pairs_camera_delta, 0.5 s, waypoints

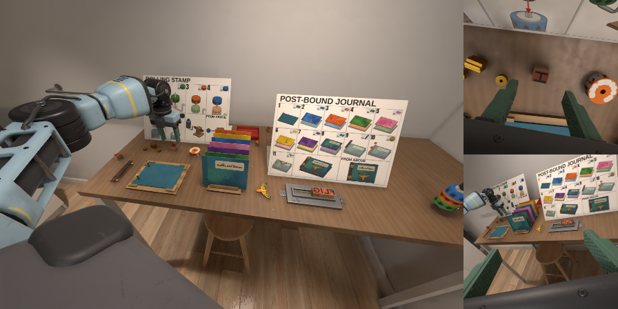R 367 166 25, -32 -36 87, 94 -2 34, 110. L -265 -69 711, 0 78 63, 97 16 -19, 60. Base. Head 30 40. Camera 463, 0 -77 -64

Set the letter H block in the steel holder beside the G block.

R: position x=+0 y=+0 z=+0 | L: position x=+0 y=+23 z=+30 rotation rx=+0.0 ry=-0.3 rz=+0.4 grip=-20 | base forward=+0 left=+0 turn_left=+0.0 | head pan=-0.1 tilt=+0.0
